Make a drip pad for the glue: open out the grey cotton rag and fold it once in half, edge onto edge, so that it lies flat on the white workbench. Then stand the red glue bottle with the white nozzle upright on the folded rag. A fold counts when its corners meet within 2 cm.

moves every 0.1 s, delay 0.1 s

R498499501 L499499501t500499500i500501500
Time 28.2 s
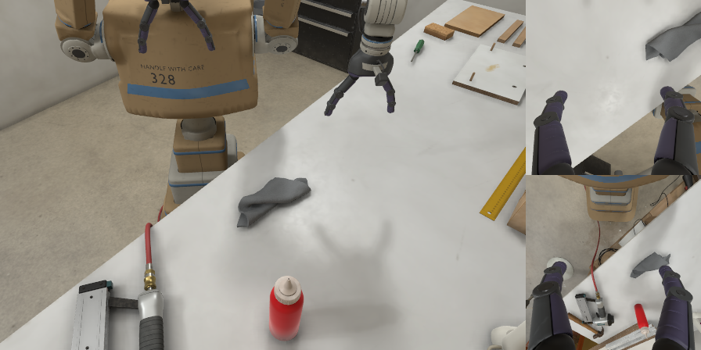C547 R455592433500600500600500508126t500426646i500574647e399551466 L558625420500600500400500492126t500575646i500426647e516554461

L493503498501495500500t500488500i500512500
L485510494502489501500i500512500
R499499501 L478516491503484502500t500490500i500511500
L476518490503482502500t500493500i500511500
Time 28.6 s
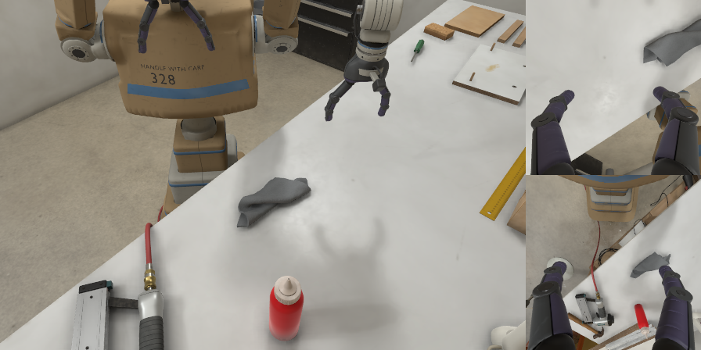C547 R455592433500600500600500508126t500426646i500574647e399551466 L555628418499600502402499482109t500563646i500437647e516555460

L477518489503482502500t500494500i500511500
L477517490503482502500t500495500i500511500e498509488
L477517490503482502500t500494500i500511500e499510488
L476518490503482502500t500493500i500511500e499510488
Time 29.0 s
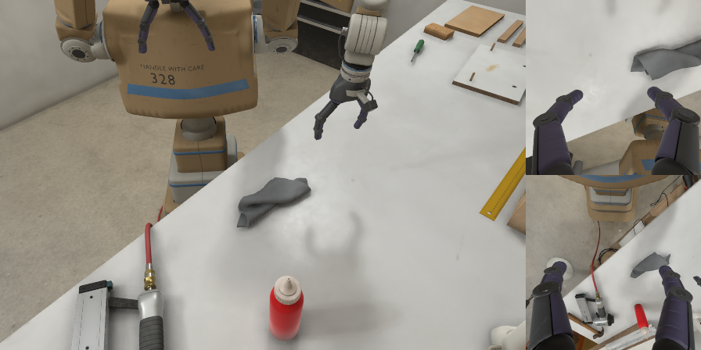C547 R455592433500600500600500508126t500426646i500574647e399551466 L546636414495600506410498457089t500556647i500450647e514558456

L477517489502482502500t500492500i500511500e499510487
L477517490502482503500t500492500i500512500e499511487
L477517490502482503500t500492500i500512500e500511487
L477518490503482502500t500492500i500512500e500512487
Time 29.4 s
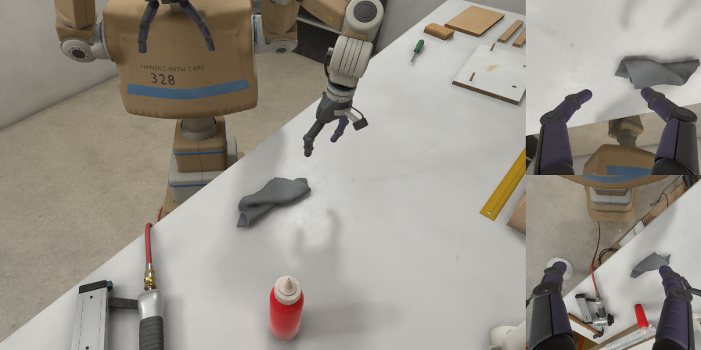C547 R455592433500600500600500508126t500426646i500574647e399551466 L536644409490599508423498436065t500546647i500464647e512561452

L478517490503482502500t500493500i500513500e501511488
L479517491503482502500t500489500i500512500e502512489
L481518492502484502500t500488500i500506500e500513488
L483521493502486502500t500487499i500505499e498515487
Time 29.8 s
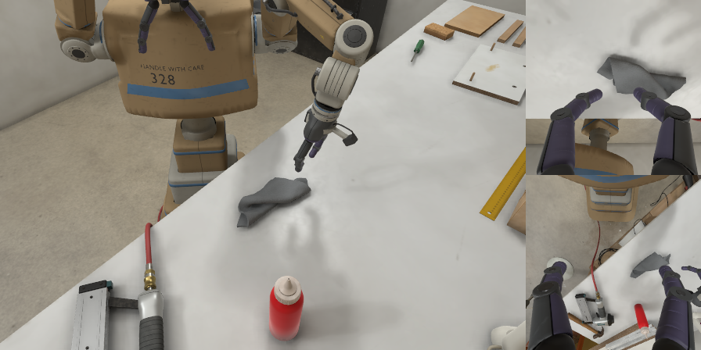C547 R455592433500600500600500508126t500426646i500574647e399551466 L528651405485598510442499418039t500534647i500478647e511566447

L486527495501490502500t500487499e495519484
L491535497501495501500t500494498i500512496e491525482
L496530500t500496500i500501500
L498514501t500495499i500507498
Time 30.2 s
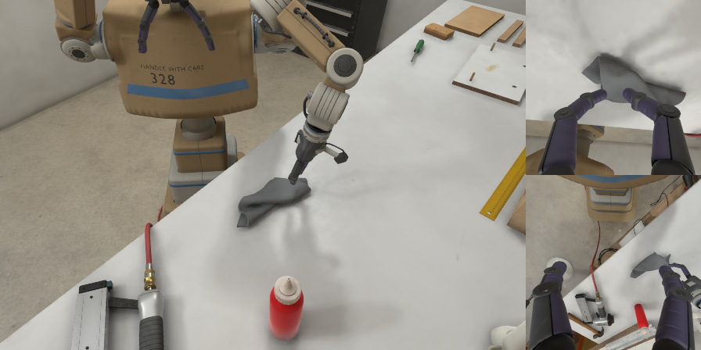C547 R455592433500600500600500508126t500426646i500574647e399551466 L523664402482598511452501412019t500521645i500486645e509573441

L499502501t500489497i500513495
Lt500499500i500500501
Lt500503502i500491503
L499504501
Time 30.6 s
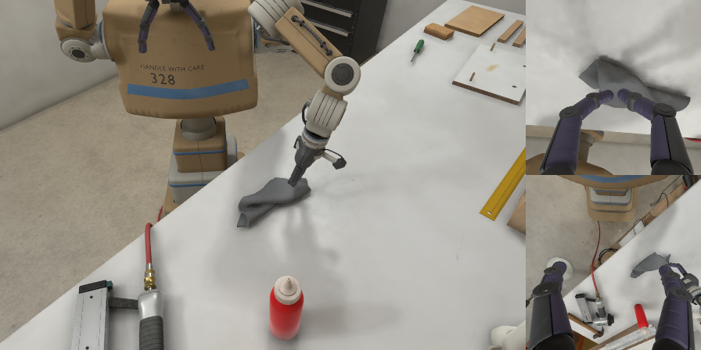C547 R455592433500600500600500508126t500426646i500574647e399551466 L523666402482598510452500412008t500515644i500491644e508576439

L499514501
L499515501t500501500
L499508501
hold
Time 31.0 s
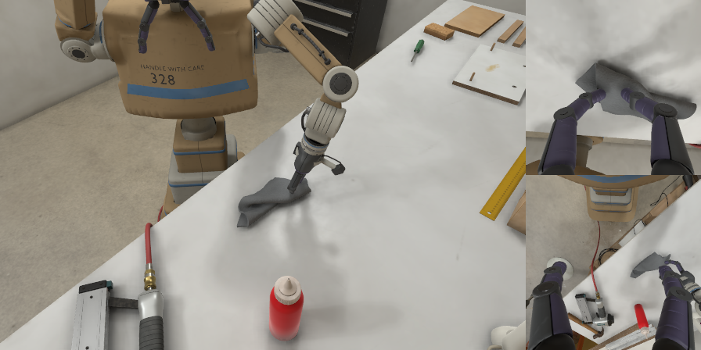C547 R455592433500600500600500508126t500426646i500574647e399551466 L523671402482598510452500412021t500519646i500482647e507578438

R498499502
hold
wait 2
L498497502
hold
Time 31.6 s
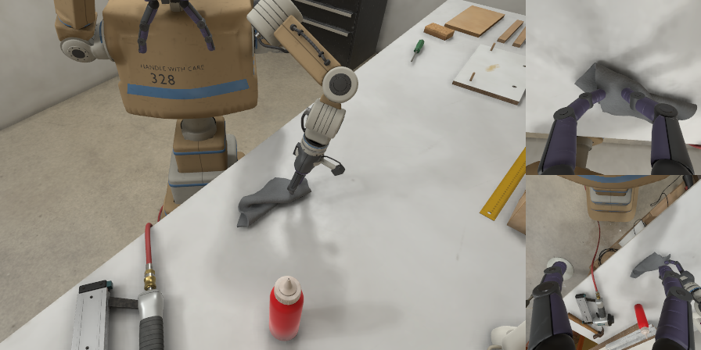C547 R455592433500600500600500508126t500426646i500574647e399551466 L523671402482598510452500412021t500519646i500482647e507579438

hold
hold
hold
L499501501
L499503501
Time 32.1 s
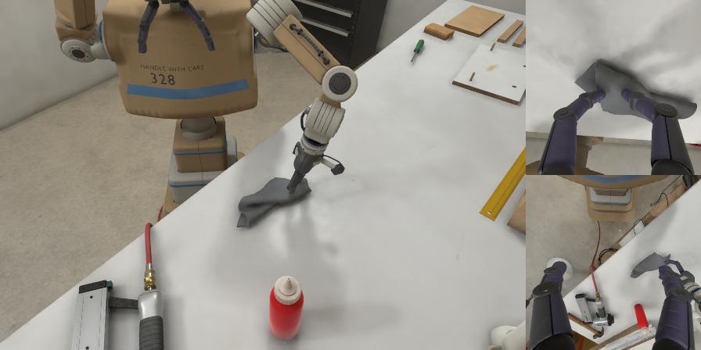C547 R455592433500600500600500508126t500426646i500574647e399551466 L523671402482598510452500412021t500519646i500482647e507578438

L499504501
L499504502
L499504502
L499504501
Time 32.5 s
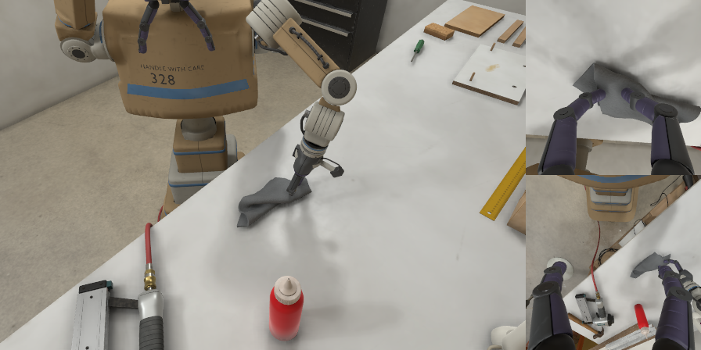C547 R455592433500600500600500508126t500426646i500574647e399551466 L523673403482598510452500412021t500519646i500482647e507580437

L499504501
L499504501
L499505501
L499498501
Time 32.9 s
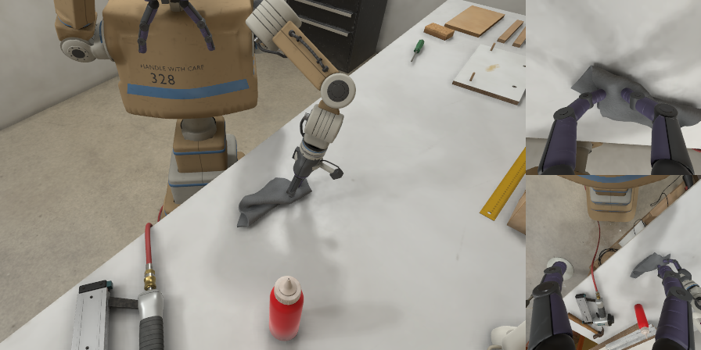C547 R455592433500600500600500508126t500426646i500574647e399551466 L523675403482598510452500412020t500519646i500482646e507581437

hold
Lt500501501
Li500499501
hold
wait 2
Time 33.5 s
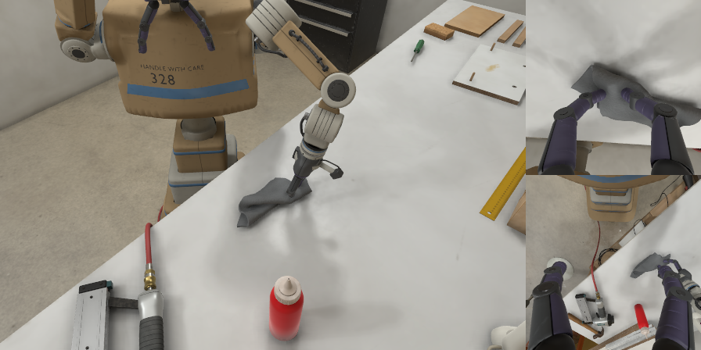C547 R455592433500600500600500508126t500426646i500574647e399551466 L523675403482598510452500412020t500519646i500482646e507581437

L499500501i500498501
L499501501t500495500i500504501
Lt500494500
Lt500494500i500505500
Lt500494500i500506500
Lt500494499i500506499
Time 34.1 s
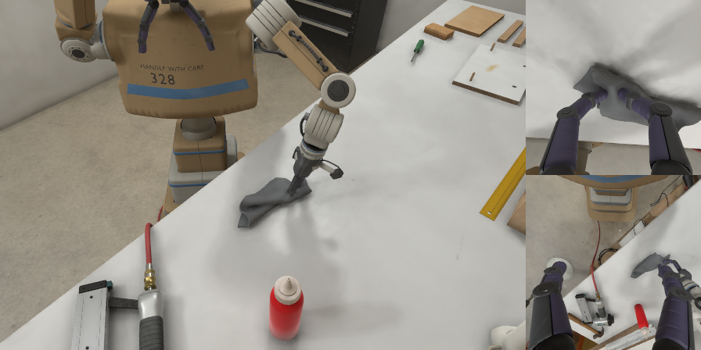C547 R455592433500600500600500508126t500426646i500574647e399551466 L523675403482598510452500412012t500514647i500485647e507581437

Lt500493499i500501499
Lt500493499i500501499
Lt500498499i500503499
Lt500490495i500517494
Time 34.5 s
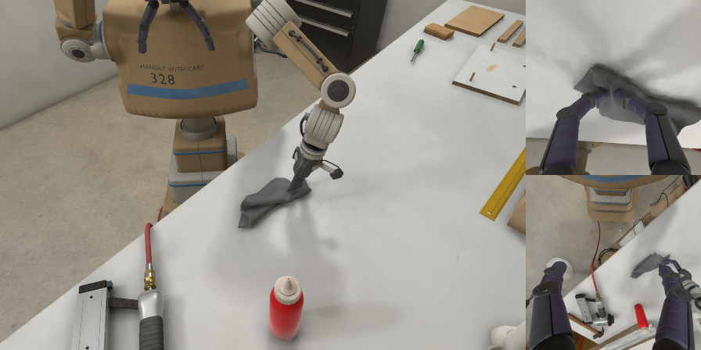C547 R455592433500600500600500508126t500426646i500574647e399551466 L523675402482598510452500412008t500509647i500485647e507581437

Lt500482490i500530486
Lt500477486i500535479
hold
Li500532481
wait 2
L500485501
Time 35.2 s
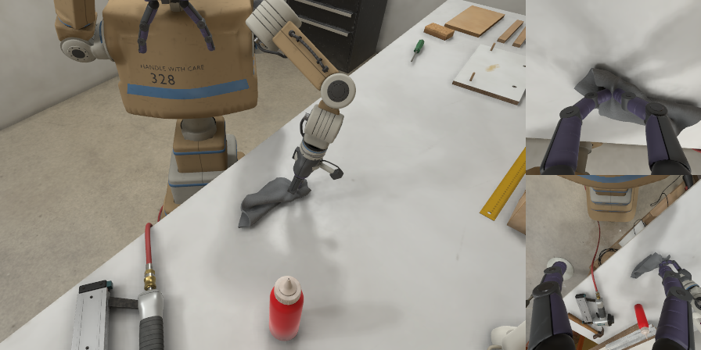C547 R455592433500600500600500508126t500426646i500574647e399551466 L523675402482598510452500412000t500507645i500490645e507581437

L500470499499500499500
L498455494495501497500
L496449491492502496500
L496445488490502494500
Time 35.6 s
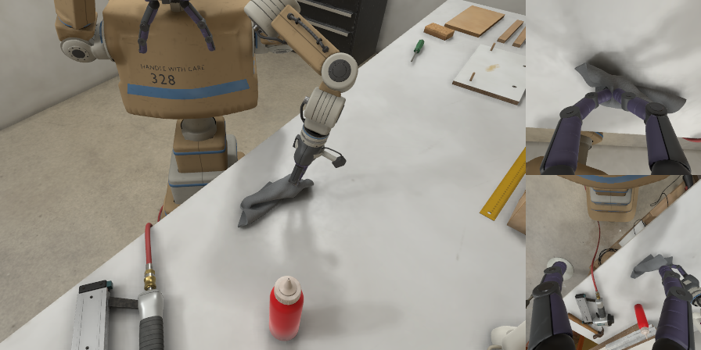C547 R455592433500600500600500508126t500426646i500574647e399551466 L523662400484599506452498413000t500507645i500491645e506575440

L497445486489502494500
L497443485489502494500
L496444485489503494500
L496444485489503493500
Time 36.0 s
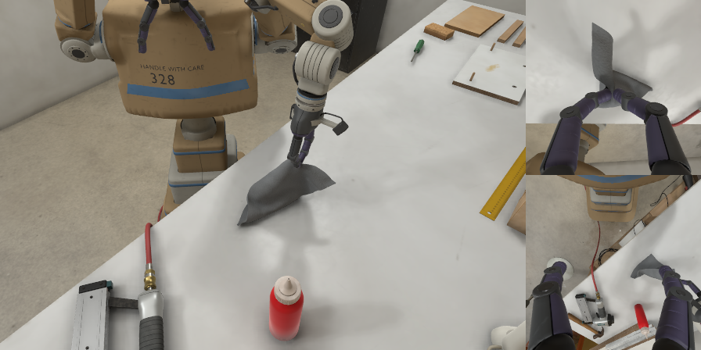C547 R455592433500600500600500508126t500426646i500574647e399551466 L522640394493599491448489415000t500507645i500491645e501565449

L498445486489503493500
L511452492490504493500
L527462499492506493500
L541478508496508493500e517492506
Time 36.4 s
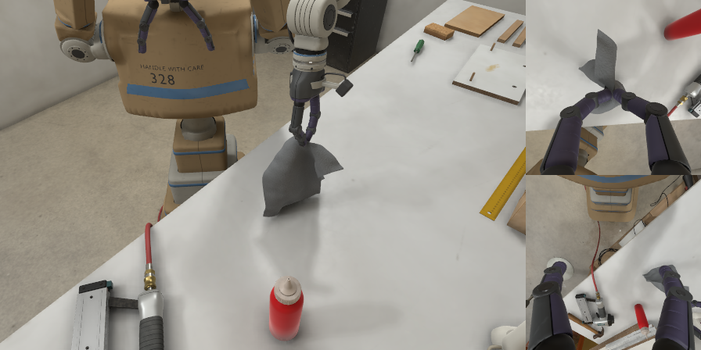C547 R455592433500600500600500508126t500426646i500574647e399551466 L525619389502597477442482420000t500507645i500491645e501559456

L547491513499508494500
L532498511i500531481
L512499505
hold
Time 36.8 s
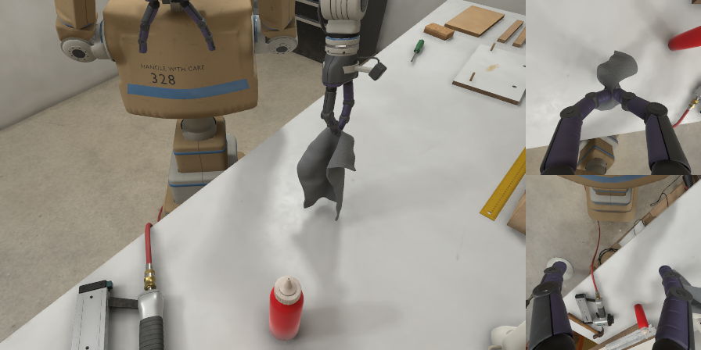C547 R455592433500600500600500508126t500426646i500574647e399551466 L540616392505597474435484426000t500507645i500491645e507557458

L497499501500500499500
hold
hold
hold
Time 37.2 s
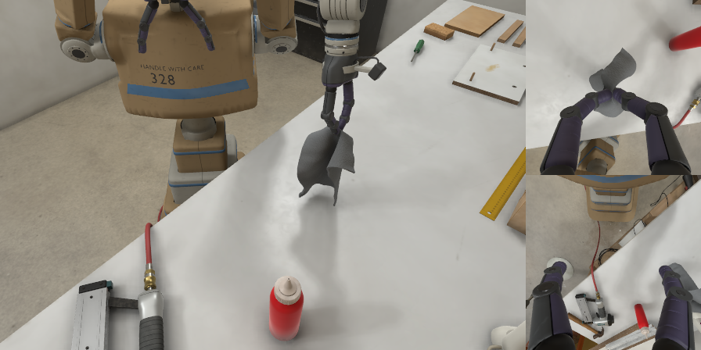C547 R455592433500600500600500508126t500426646i500574647e399551466 L540616392506596474435485426000t500507645i500491645e507557458

hold
hold
hold
hold
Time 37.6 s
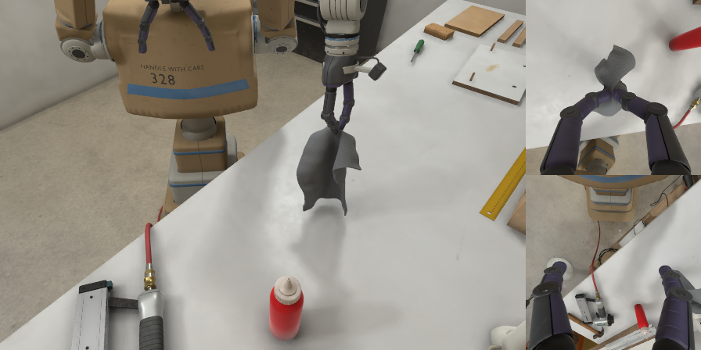C547 R455592433500600500600500508126t500426646i500574647e399551466 L540616392506597475435485426000t500507645i500491645e507557458

hold
hold
hold
hold
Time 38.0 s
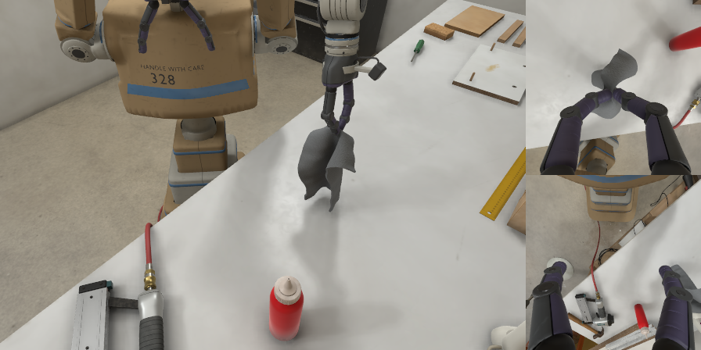C547 R455592433500600500600500508126t500426646i500574647e399551466 L540616392506596475435485426000t500507645i500491645e507557458

hold
hold
hold
hold
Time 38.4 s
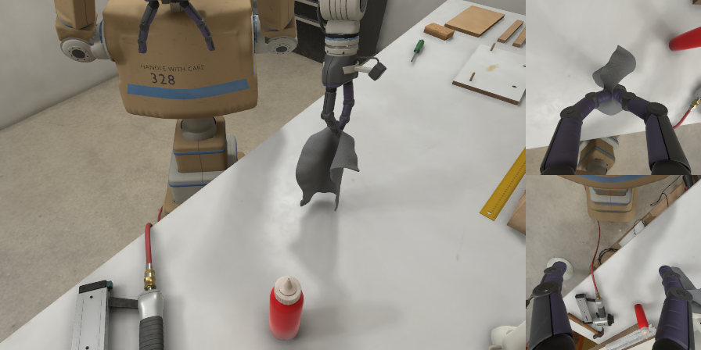C547 R455592433500600500600500508126t500426646i500574647e399551466 L540616392506596475435485426000t500507645i500491645e507557458

hold
hold
hold
hold
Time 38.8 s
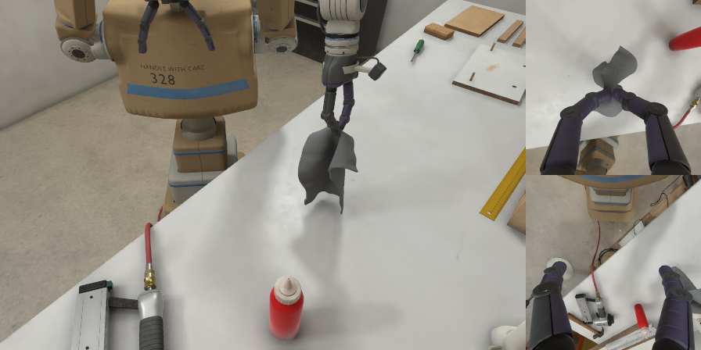C547 R455592433500600500600500508126t500426646i500574647e399551466 L540616392506596475435485426000t500507645i500491645e507557458

hold
hold
hold
hold
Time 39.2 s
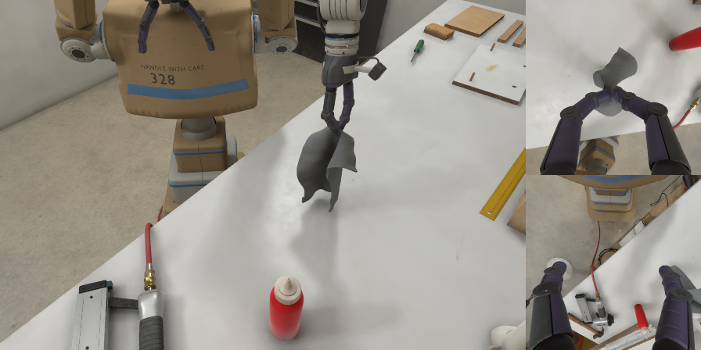C547 R455592433500600500600500508126t500426646i500574647e399551466 L540616392506596475435485426000t500507645i500491645e507557458

hold
hold
hold
hold
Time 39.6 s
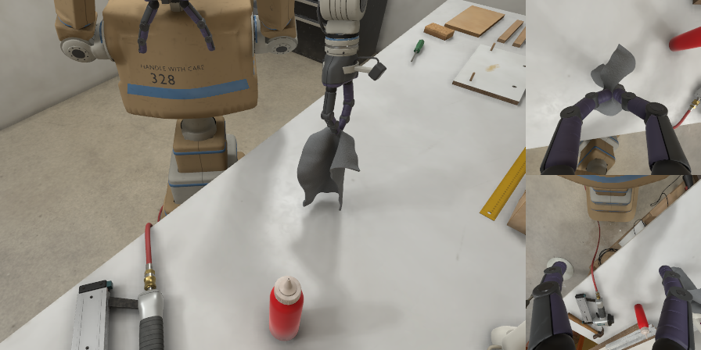C547 R455592433500600500600500508126t500426646i500574647e399551466 L540616392506596475435485426000t500507645i500491645e507557458

hold
hold
hold
hold
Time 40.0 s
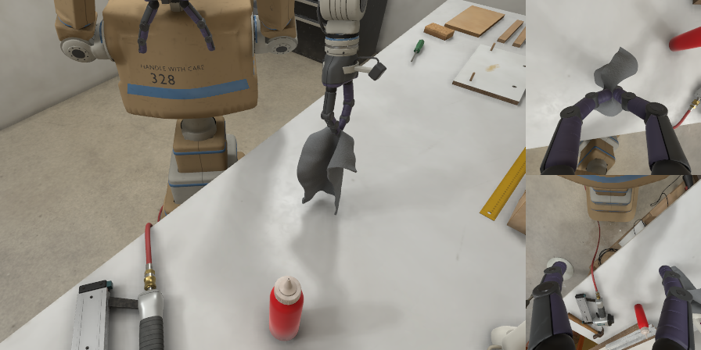C547 R455592433500600500600500508126t500426646i500574647e399551466 L540616392506596475435485426000t500507645i500491645e507557458

hold
hold
hold
hold
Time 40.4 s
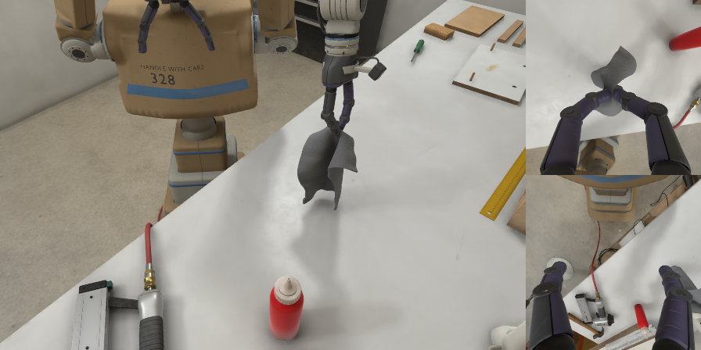C547 R455592433500600500600500508126t500426646i500574647e399551466 L540616392506596475435485426000t500507645i500491645e507557458

hold
hold
hold
hold
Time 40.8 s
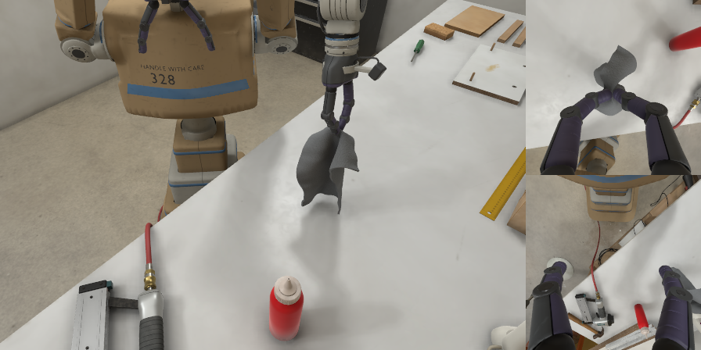C547 R455592433500600500600500508126t500426646i500574647e399551466 L540616392506596475435485426000t500507645i500491645e507557458

hold
L501500503
L509510513
L518522524
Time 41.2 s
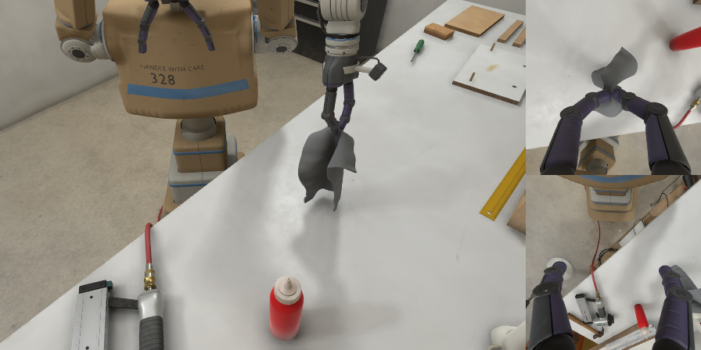C547 R455592433500600500600500508126t500426646i500574647e399551466 L540616392506596474435485426000t500507645i500491645e507557458

L523528530
L523529530
L523529530
L523528530
